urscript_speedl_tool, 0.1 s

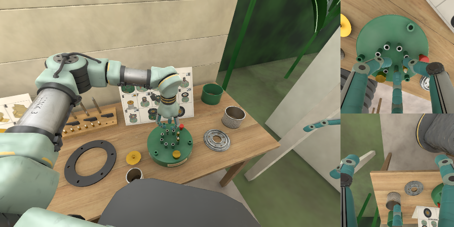R 460 342 186, 0 100 0, -98 0 21, 142, tips 0 -82 147, 71 41 147, -71 41 147. L -8 491 402, 0 100 0, 20 0 98, 25, tips 0 21 147, 18 -10 147, -18 -10 147. Base. Camera 640, 0 72 69, 100 0 0

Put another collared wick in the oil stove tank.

speedl(in_tool([0.000, 0.005, -0.002, 0.00, 0.00, 0.00]), a=5) # right
rq_move(0) # right
set_thumb([0.000, 0.000, 0.000]) # right
set_index([0.000, 0.000, 0.000]) # right
set_middle([0.000, 0.000, 0.000]) # right
speedl(in_tool([0.251, -0.021, 0.032, 0.08, -0.01, 0.48]), a=5) # left
rq_move(209) # left
set_thumb([0.000, 0.000, 0.000]) # left
set_index([0.000, 0.000, 0.000]) # left
set_middle([0.000, 0.000, 0.000]) # left
set_base([0.000, 0.000, 0.00])
